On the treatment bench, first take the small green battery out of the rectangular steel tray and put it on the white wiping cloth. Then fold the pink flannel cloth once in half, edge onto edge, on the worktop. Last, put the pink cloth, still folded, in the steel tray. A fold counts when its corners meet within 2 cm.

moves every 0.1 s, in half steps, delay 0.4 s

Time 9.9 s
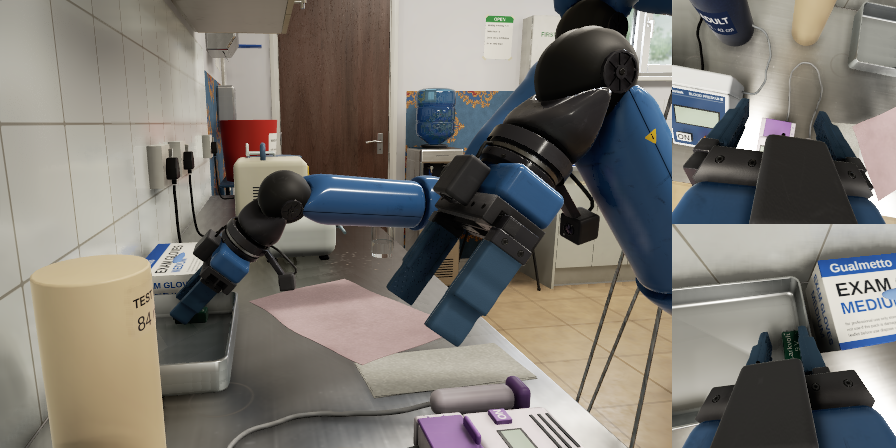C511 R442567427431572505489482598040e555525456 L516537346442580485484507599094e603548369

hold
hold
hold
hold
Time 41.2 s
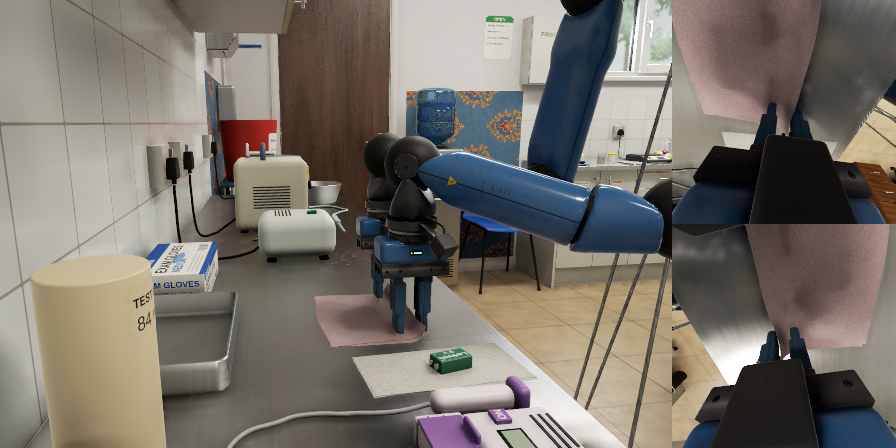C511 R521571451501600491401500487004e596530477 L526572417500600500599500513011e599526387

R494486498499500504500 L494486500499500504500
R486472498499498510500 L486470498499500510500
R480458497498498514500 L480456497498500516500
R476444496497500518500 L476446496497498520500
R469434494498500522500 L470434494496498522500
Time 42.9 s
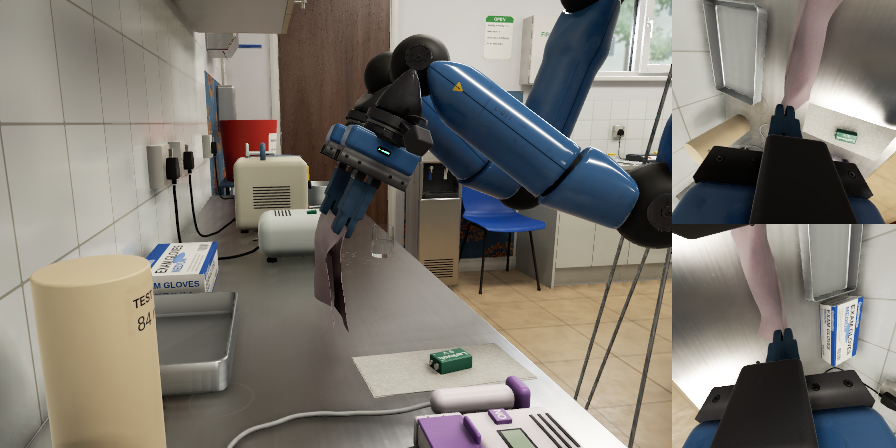C511 R492532441455588485412453488002e580525471 L497532408453588493587547512002e588521389

R418494474497500518500 L416494474497500518500
R418494474497500518500 L418494474498500516500
R416496474498498516500 L418494474498500516500
R416496474498500516500 L418494472499500518500
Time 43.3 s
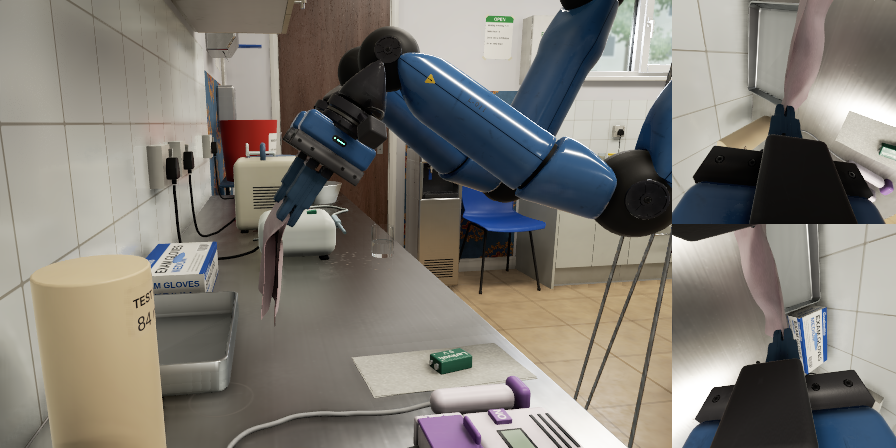C511 R474529435443581484420442489002e572520468 L479529401442581492580559511002e580517388

R418494474497500518500 L418494472499500518500
R418494472497500518500 L418496472498500516500
R422498473498500516500 L420498475498500516500
R437518479498500514500 L435516481498500514500
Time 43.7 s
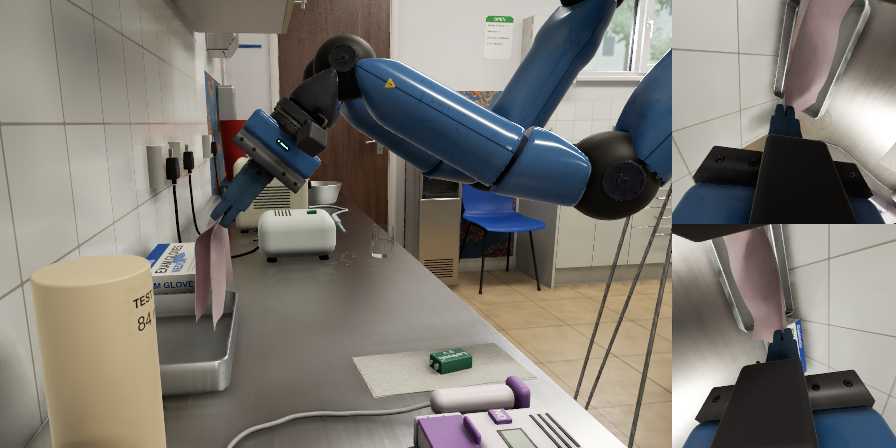C511 R455528429434573482427432490002e562514464 L460527395432573490572568510002e572512386

R456538486499500510500 L456538486499500510500
R479550492 L479550494
R496554499 L496552499
R504546501 L504546501
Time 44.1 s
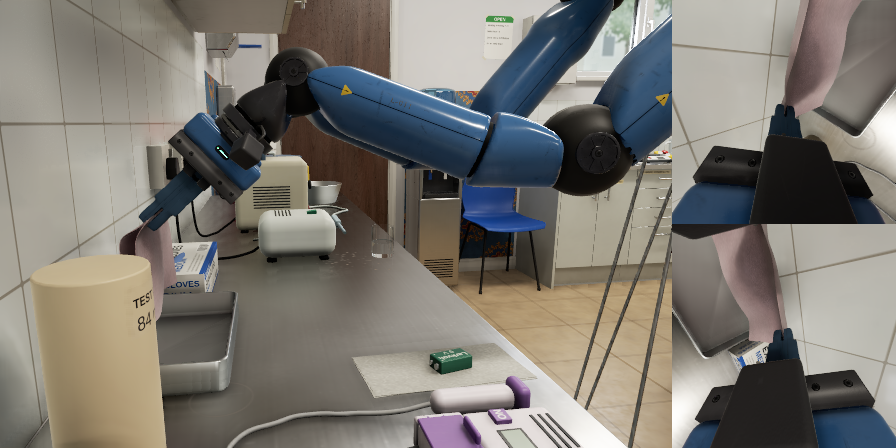C511 R437527423426564481436423491002e554506461 L442527389424564489563577509002e563504385

R504532501 L504532501
R502518501 L502516501
hold
hold
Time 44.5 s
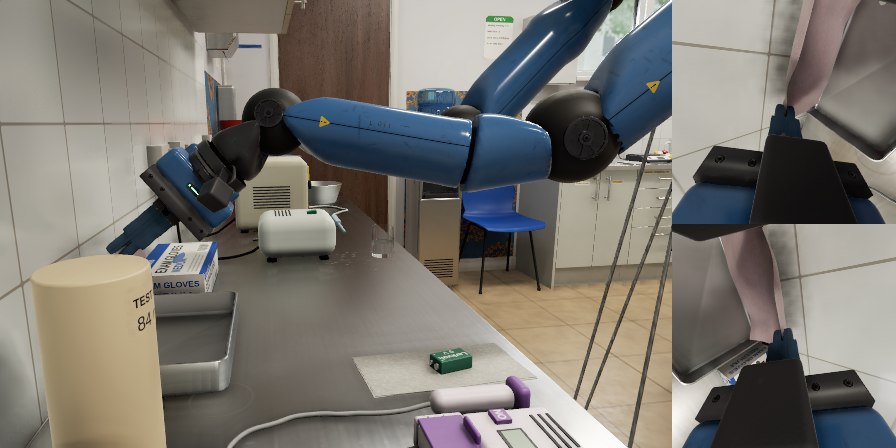C511 R433538422424562481439422491002e553505460 L437538388422562489561579509002e563503384

hold
hold
hold
hold
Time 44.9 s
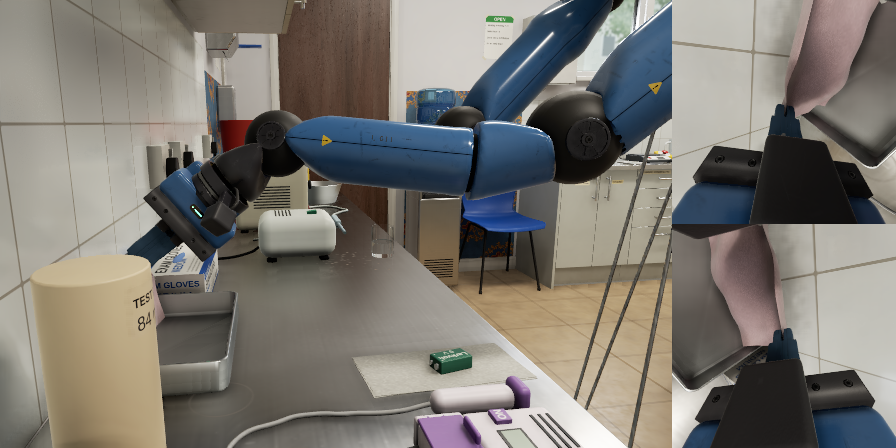C511 R433541422424562481439422491002e553505460 L437541388422562489561579509002e563503384

L502498501
hold
hold
hold
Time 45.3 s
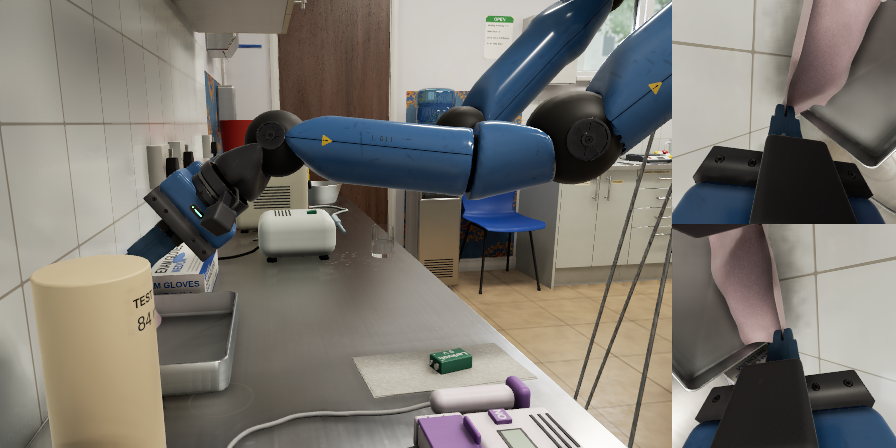C511 R433541422424562481439422491002e553505460 L437541388422562489561579509002e563503384

hold
R517504498 L517504498
R536510495499500498500 L536510495501500496500
R549518496500500492500 L548518498500500492500
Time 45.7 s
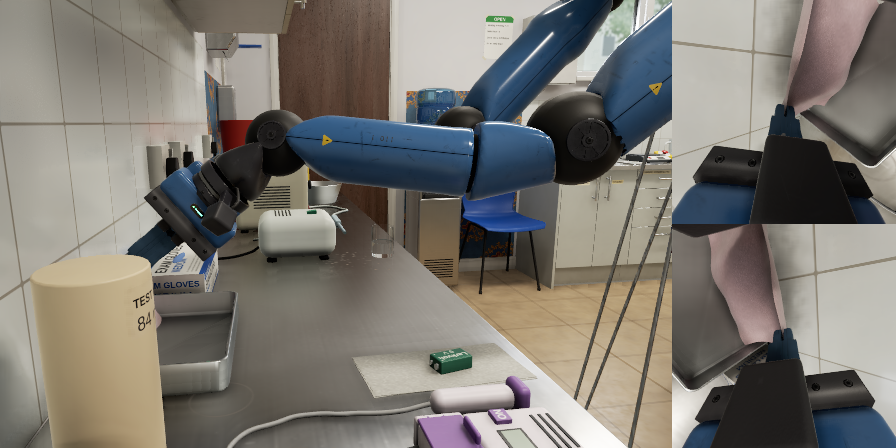C511 R433541422424562481439422491002e553505460 L438541388422562489561579509002e563504384

R551524501502500486500 L551524501501500488500
R550530505502500484500 L551530503502500484500
R546534506502500484500 L546534506503500482500
R540536504502500484500 L540536506503500482500
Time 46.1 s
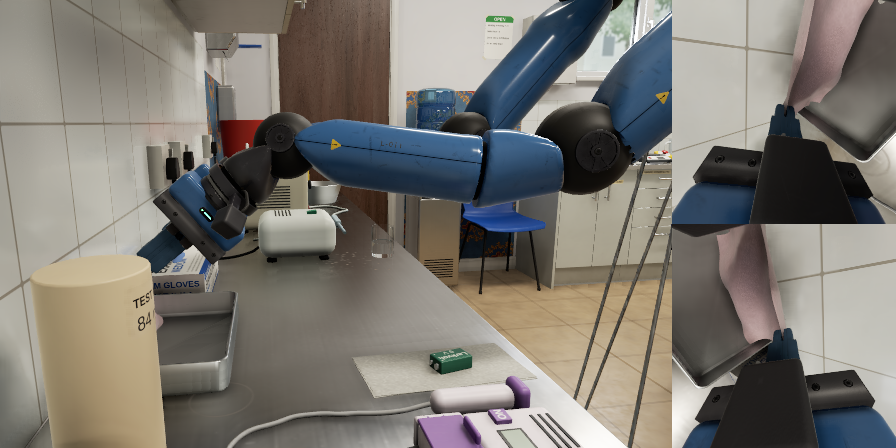C511 R438543421425563480437423491002e558510461 L443543387423563490563577509002e568509383

R536536505503500482500 L536536505502500484500
R532534504502500484500 L532534504502500486500
R530534504502500486500 L530534504502500486500
R528530503501500488500 L526530503502500486500
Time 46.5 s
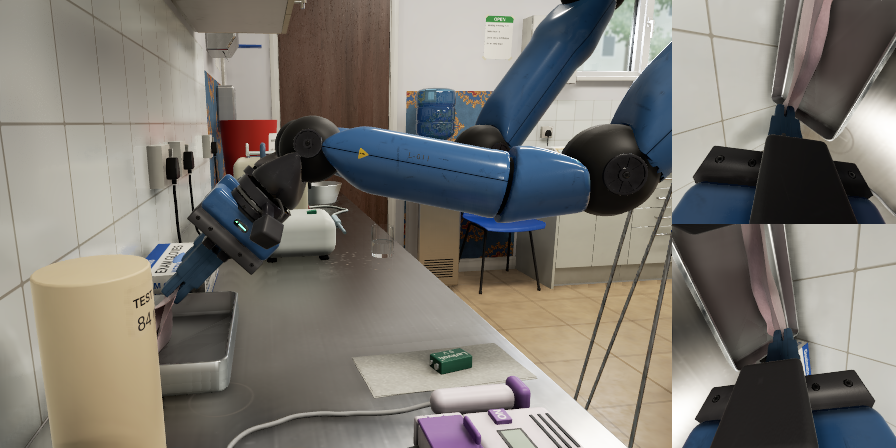C511 R449550422433572482428431490002e563514462 L454550388432572491572569510002e573513383

R520524501503500490500 L520524503501500490500
R510512501502500492500 L510514503502500494500
L504504501
R500498500
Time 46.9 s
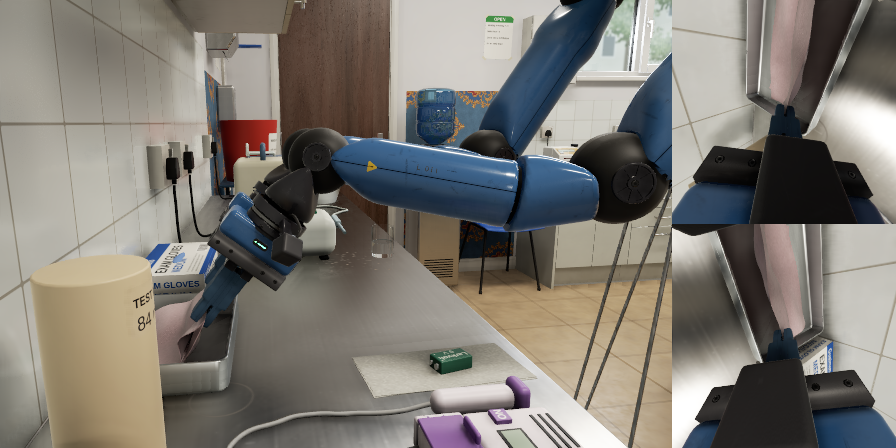C511 R456558423442579483421440489002e565515463 L461558389440580492579560511002e575514383

hold
hold
hold
R492508500 L492506500
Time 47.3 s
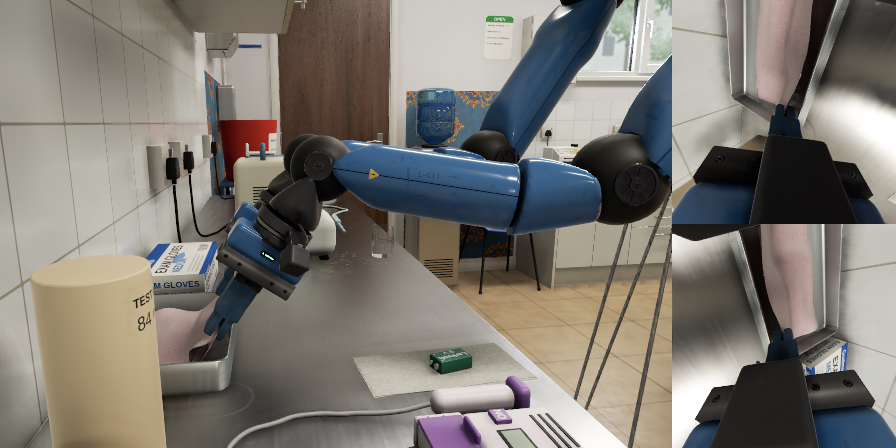C511 R458560423445582484418443489002e564515463 L463560390443582492581557511002e575515383

R484516500 L484516500
R480520499 L480520499
R478520498 L478520498
R479520501 L478520498
R481520501 L480518499
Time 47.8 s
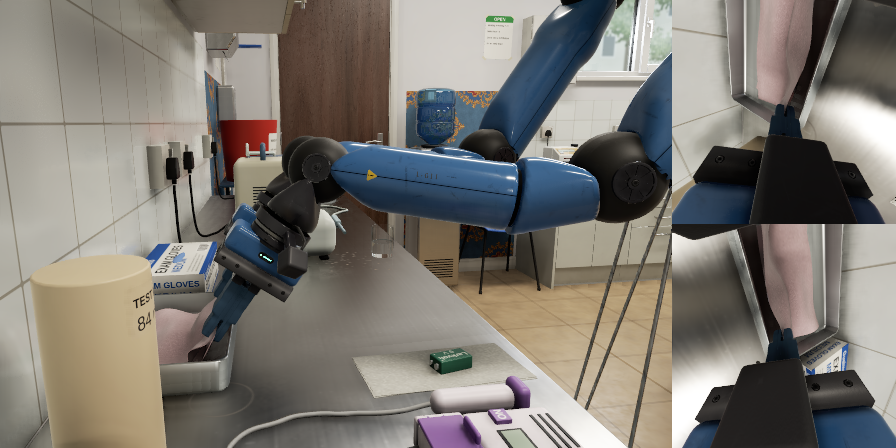C511 R456562423445582484418443489002e563514462 L461562390443582492581557511002e573513383

R482518499 L482518499
R484514500 L486516498
R490508499 L492510500
L498502499
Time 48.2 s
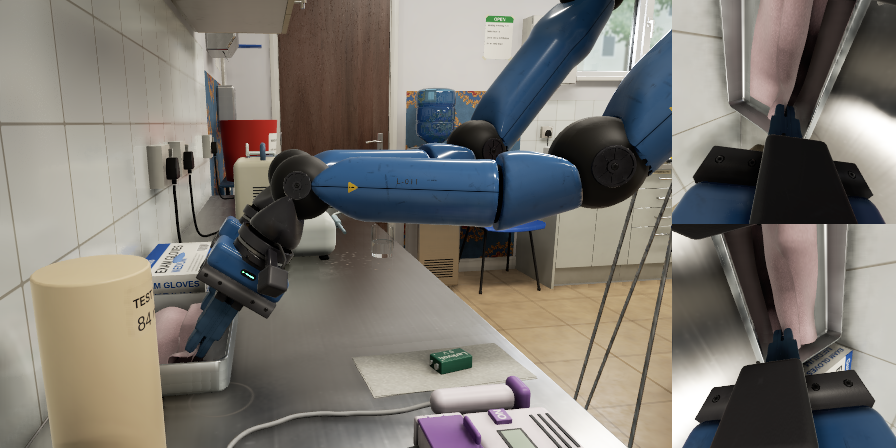C511 R451567423445582484418443489002e558509461 L456566389443582492581557511002e568509384

hold
hold
hold
hold
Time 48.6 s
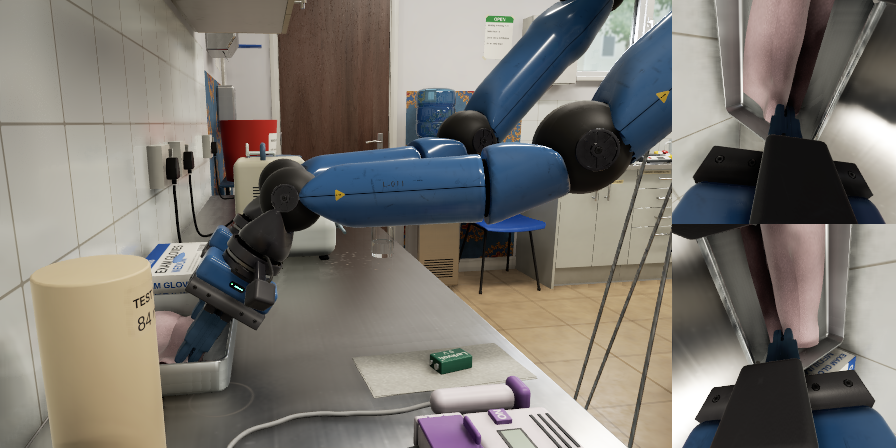C511 R449569423445582484418443489002e555506460 L453569389443582492581557511002e565506384

R498486499499500504500 L496486501499500502500
R494470500498500508500 L492470500498500506500
R492456500499500510500 L492456498497500510500
R488446499499500512500 L490446497499500512500
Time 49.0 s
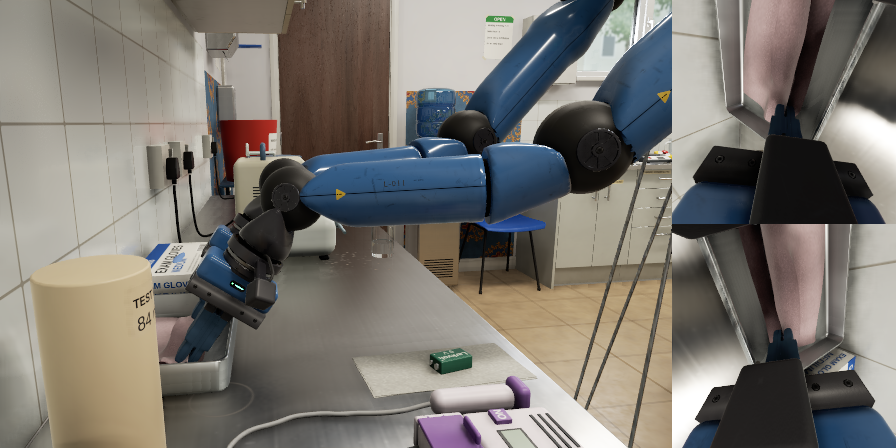C511 R449569423445582484419443489002e555507460 L454569389443582492581557511002e565506384

R485442496498500514500 L484442498498500514500
R478442496498500516500 L478442498498500516500
R472444497498500516500 L472444497498500516500
R468446496498500516500 L468448496498500516500
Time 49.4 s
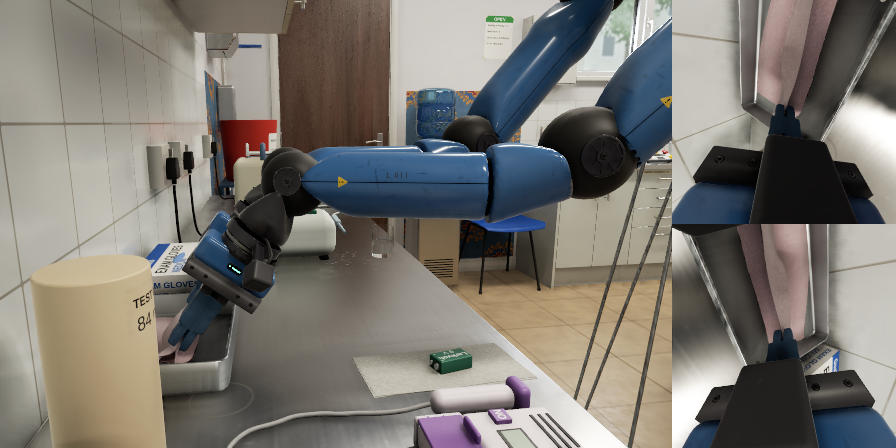C511 R447560423439577483423437489002e557509461 L451560389438578491577563511002e567508384

R466446495498500516500 L466448495497500518500
R464450495498500516500 L464450495498500516500
R460462494498500514500 L462462496498500514500
R458476495497500512500 L460476496499500512500
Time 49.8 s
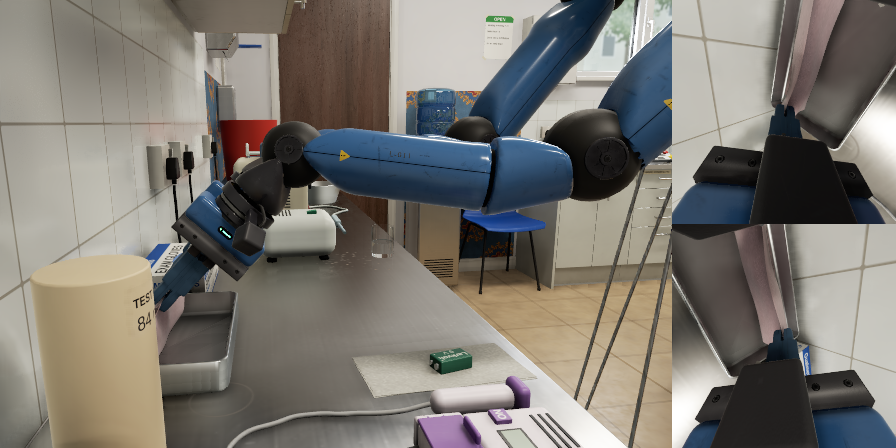C511 R441548422430569482431428490002e557508461 L446547388429569490569572510002e567508384

R460488496498500508500 L458490493498500508500
R462498494498500506500 L460498494499500504500
R466502495 L468502496499500504500
R476502496501500502500 L476500498
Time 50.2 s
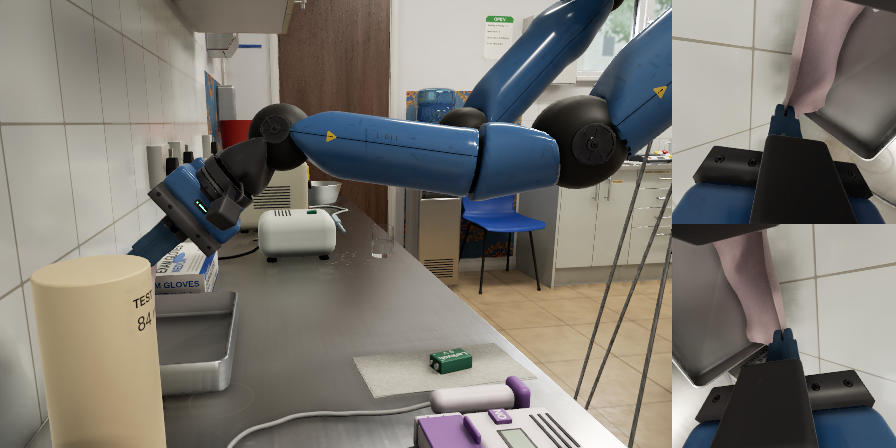C511 R432539420424561480439421492002e552504460 L437539387422561489561579509002e562503384

R488498497 L488498499
hold
R502498501
hold
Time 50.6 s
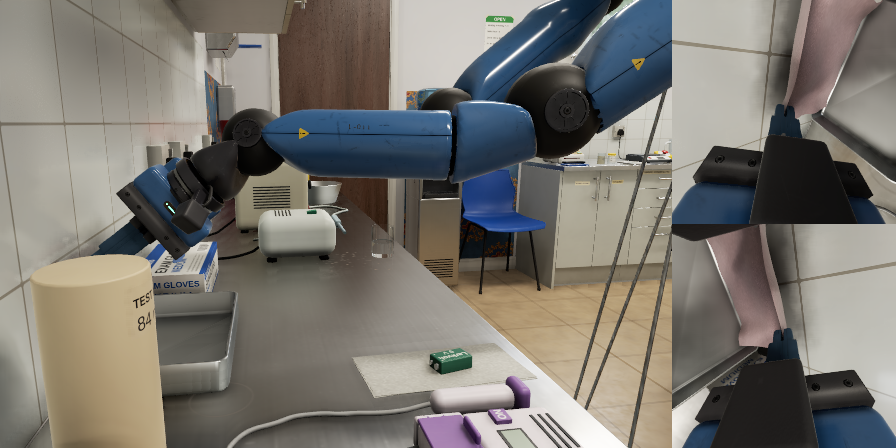C511 R425539419422559480441419492002e546496458 L429539386420559489559581508002e555495384

hold
hold
hold
hold
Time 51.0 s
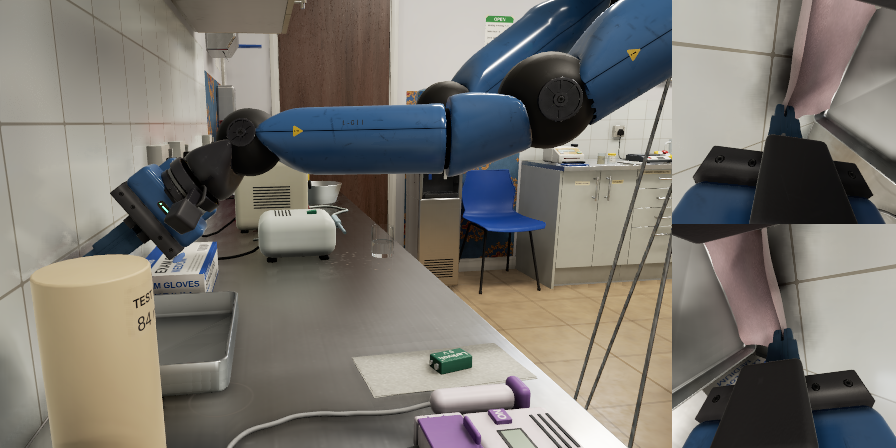C511 R424539419422559480441419492002e545495458 L429539386420559489558581508002e555494384

R504500501 L504500501
R516508502499500498500 L514508504501500498500
R528518505500500494500 L528518505502500494500
R537524510503498490500 L537524510503500490500
R543526511502498486500 L542528513502500486500
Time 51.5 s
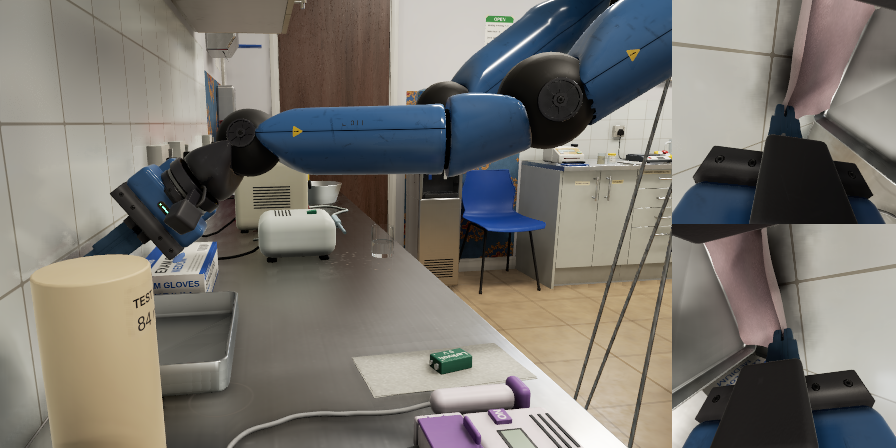C511 R424539419422559481441419492002e545496458 L429539386420559489559581508002e555494384

R544530512502500484500 L544530512502500484500
R545534510503500482500 L545534510503500482500
R545540508503500482500 L544538507503500482500
R544540507503500482500 L544540505503500482500
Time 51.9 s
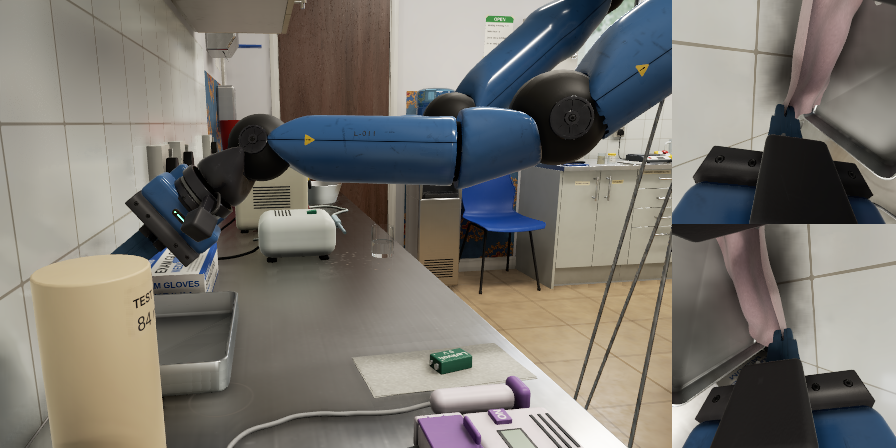C511 R431544421426564480437423491002e550502460 L435544388424564490563577509002e560501384

R540542504503500482500 L540542504503500482500
R536544503502500484500 L536542505502500484500
R532542504501500488500 L531542506501500488500
R528540505501500490500 L528542505501500490500
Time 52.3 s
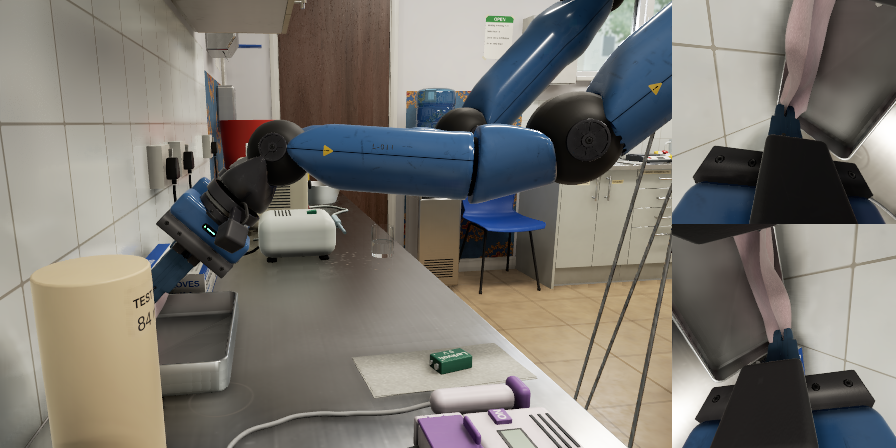C511 R441552423435573482427432489002e555507461 L445552390433574491573568510002e564505384

R522536504 L524536502
R518528503501500496500 L518528503501500496500
R510514501 L510516501
hold
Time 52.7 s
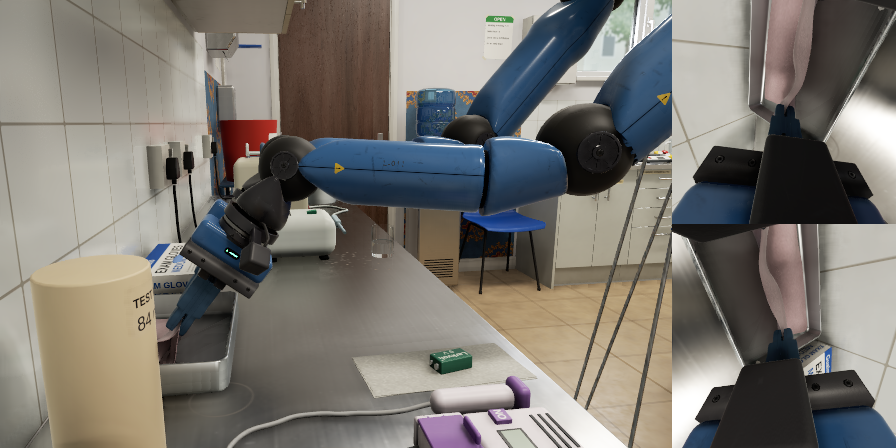C511 R448560424442580483421440489002e557509462 L452560391440580492579560511002e566507384

hold
R500500500
R500500500500500500510 L500498500500500500510
R496496499500500500509 L496496501500500500509
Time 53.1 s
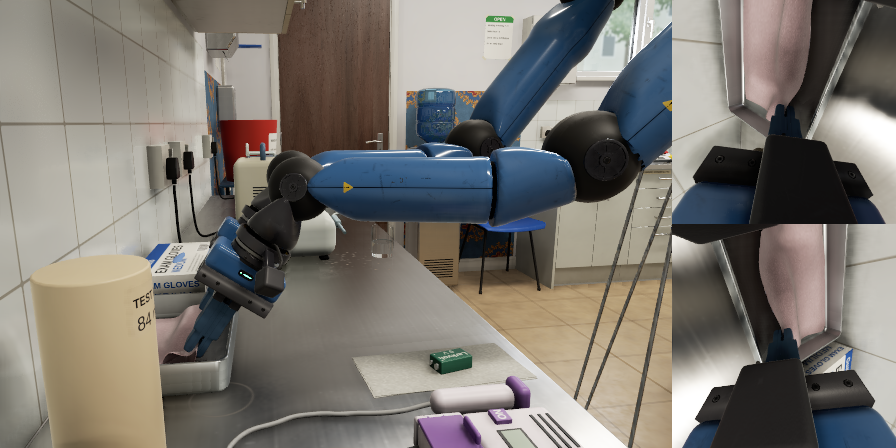C511 R452567424445582483419443488002e559510462 L456566391443582492581557511002e568509384

R492492500500500500516 L492494500500500500516
R490492499 L490492499
R494492498 L492490498
R504482501 L504480501
R514470502 L516470502
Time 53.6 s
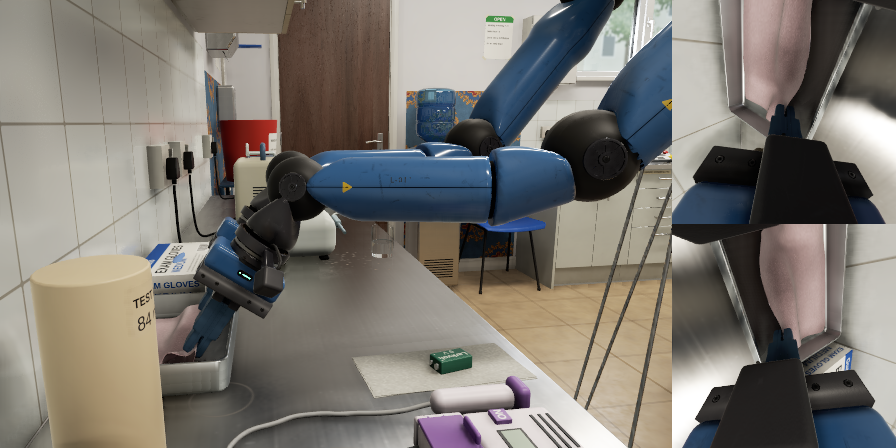C511 R451566424445582483419443488012e558509462 L455566391443582492581557511007e567508384

R522460502 L522462504
R528454503500500500509 L526456503500500500509
R536448505 L534446505
R542440505500500500511 L544440505500500500511
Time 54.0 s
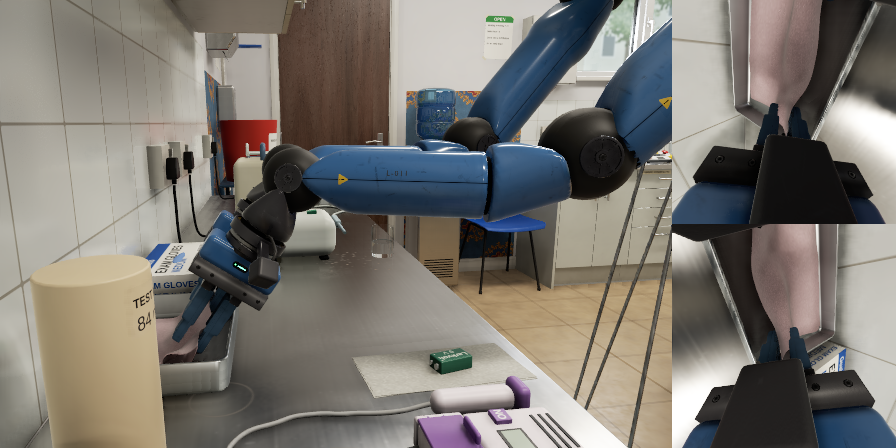C511 R451562424445582483419443488018e558510462 L456562391443582492581557511018e568509384

R544440505 L546440506
R544444507500500500504 L544444505500500500504
R534456505 L534456505
R522472504 L522472504
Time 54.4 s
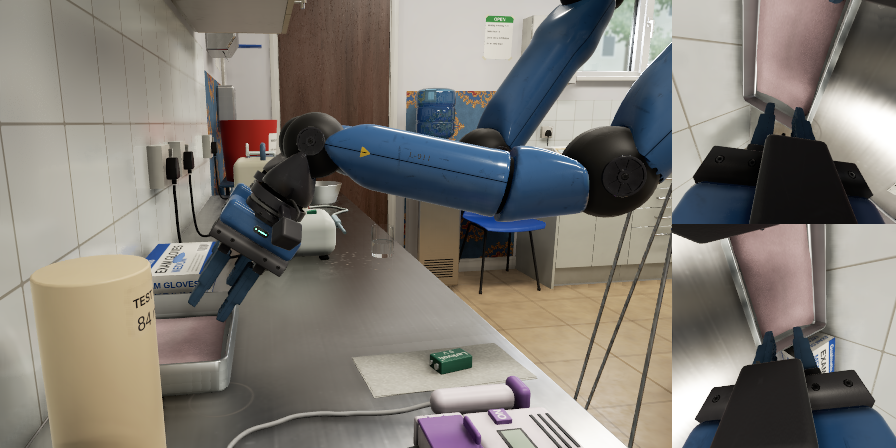C511 R459550425445582483419443488038e565515464 L463550392443582493581557511038e575514384

R510488501 L508486500
hold
hold
R500498500 L500500500
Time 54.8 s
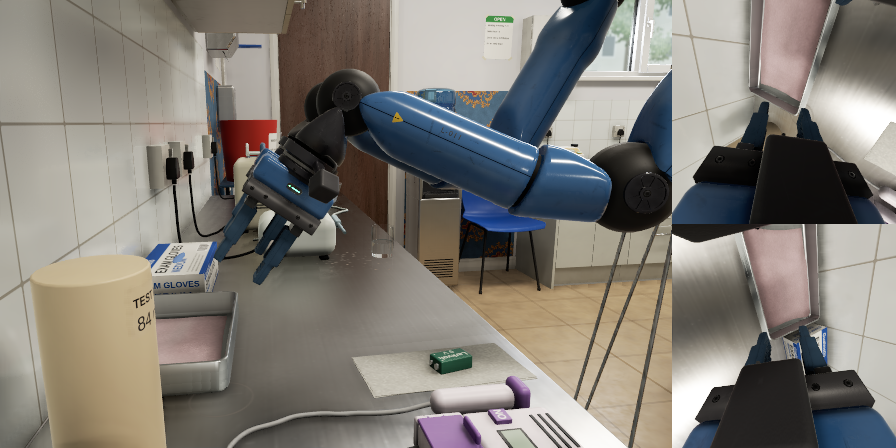C511 R467540427445582483419443488042e569518465 L471540393443582493581558511042e579517384

hold
hold
hold
hold
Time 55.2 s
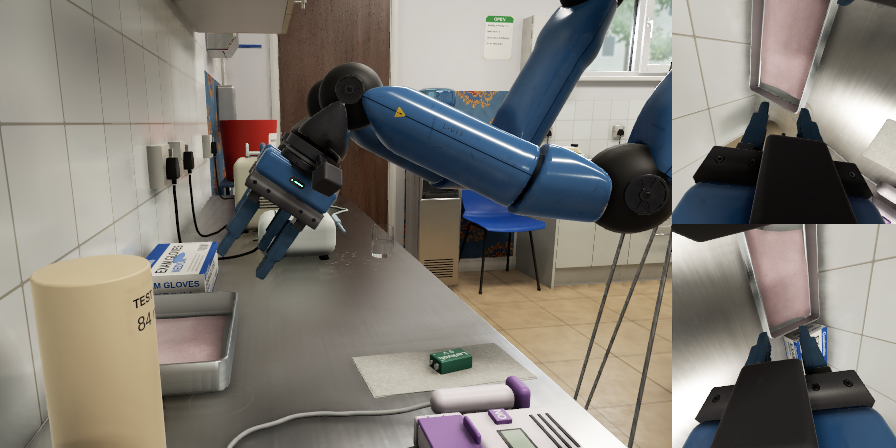C511 R467540426445582483419443488042e569518465 L471540393443582493581557511042e579517384

hold
hold
hold
hold
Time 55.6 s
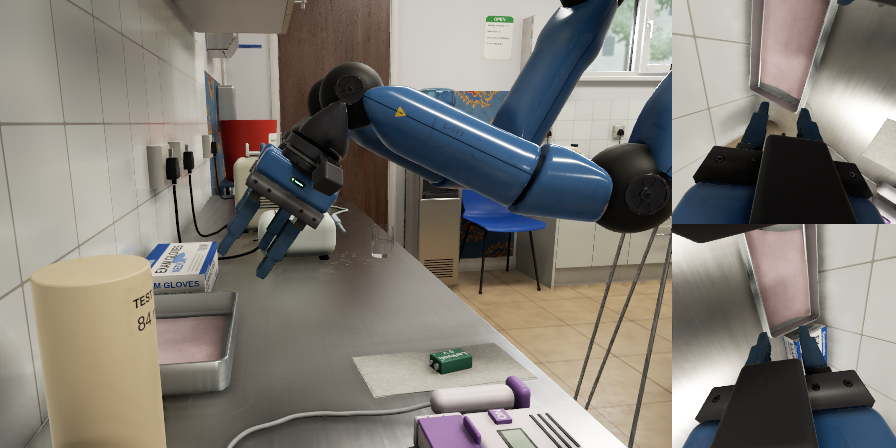C511 R467540426445582483419443488042e569518465 L471540393443582493581557511042e579517384

hold
hold
hold
hold
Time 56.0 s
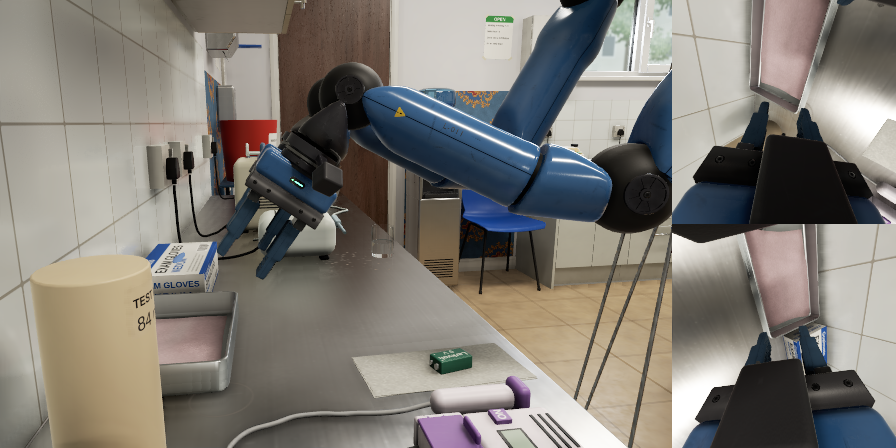C511 R467540426445582483419443488042e569518465 L471540393443582493581557511042e579517384

hold
hold
hold
hold
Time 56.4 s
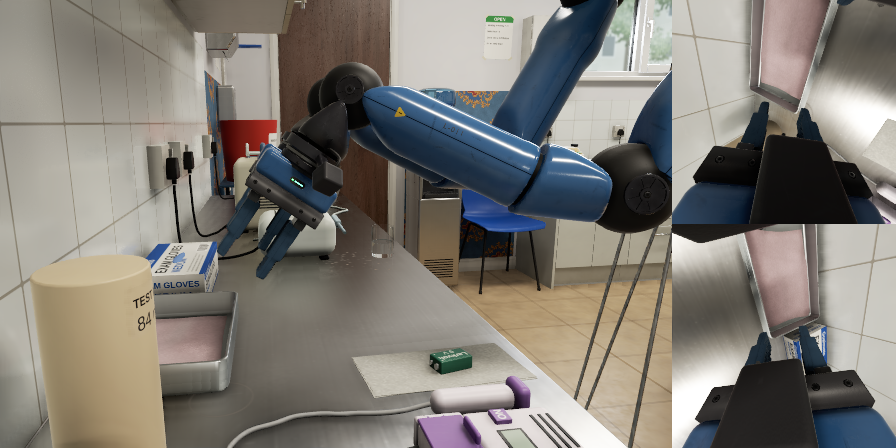C511 R467540426445582483419443488042e569518465 L471540393443582493581557511042e579517384

done
